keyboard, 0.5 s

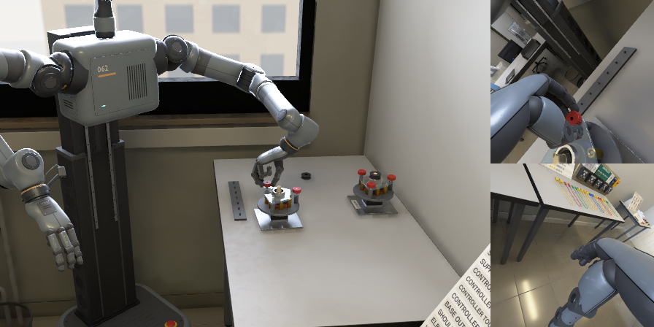R -430 725 1122, 0 100 0, 71 0 -71, 96, tips 17 -13 122, 29 106 123, 6 107 125, -18 107 121. L 84 769 1613, -2 100 -5, 99 2 -16, 19, tips 16 -30 123, 25 -66 124, 6 -65 124, -14 -43 57. Base. Camera 883, 1 40 92, 100 -1 0

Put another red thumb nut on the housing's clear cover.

L> d1 e8 z3 thumb -1 13 3 index 0 -7 1 middle 0 -8 2
